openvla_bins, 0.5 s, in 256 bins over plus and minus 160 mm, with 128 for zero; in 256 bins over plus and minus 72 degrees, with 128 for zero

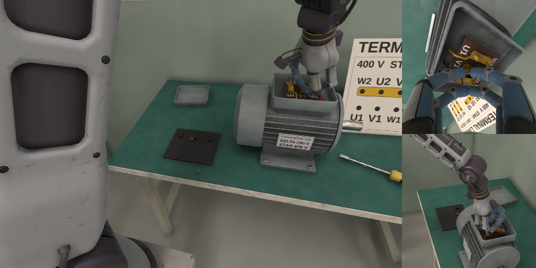R 283 -127 550, 31 47 82, -28 -78 56, 5, tips 19 -11 131, 18 10 131, -18 6 130, -18 -7 130. Base. Camera 535, -7 -73 -68

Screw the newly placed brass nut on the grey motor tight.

128 132 125 130 153 152 1 128 128 128 128 128 128 128 128 128 128 128 128 128 128 128
